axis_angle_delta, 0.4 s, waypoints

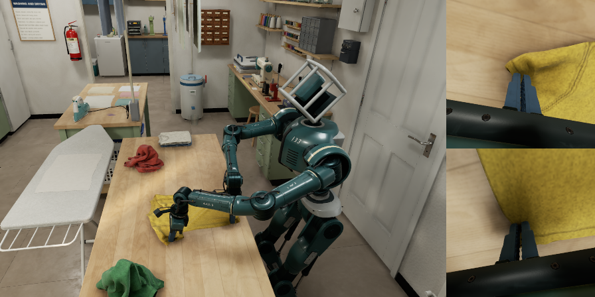R 398 124 894, 0 -1 -100, 0 -100 1, 6. L 666 199 896, 27 0 -96, 1 -100 1, 3. Base. Camera 639 1154 1790, -16 -88 -46, -99 17 2

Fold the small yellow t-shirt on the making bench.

right position: 0.0 0.0 -0.3; gripper: 0.1
left position: 0.0 0.1 -0.4; rotation: 0.33 0.94 -0.06 0.4; gripper: 0.6
base: 0.0 0.0 0.0
